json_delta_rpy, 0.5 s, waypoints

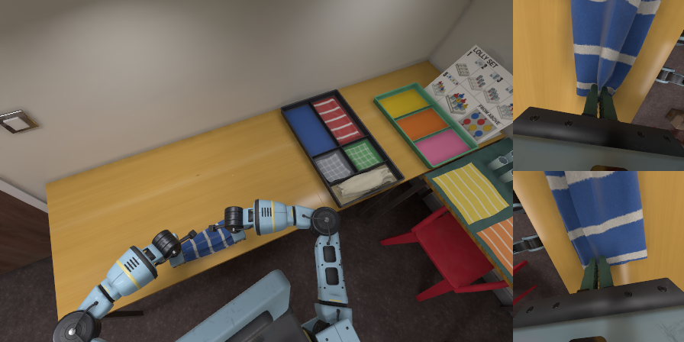R 525 -126 836, 0 0 -100, 100 0 0, 5. L 534 111 836, 0 0 -100, -100 0 0, 6. Base. Camera 251 -48 1943, 41 -22 -89, -41 -91 4

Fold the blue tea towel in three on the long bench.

{"right": {"position": {"x": 0.5, "y": 0.0, "z": 14.1}, "rotation": {"roll": 0.1, "pitch": 0.3, "yaw": 0.0}, "grip": 0.02}, "left": {"position": {"x": 0.0, "y": 0.0, "z": 12.7}, "rotation": {"roll": 0.2, "pitch": 0.0, "yaw": -0.1}, "grip": 0.03}, "base": {"forward": 0.4, "left": 0.0, "turn_left": 0.0}}
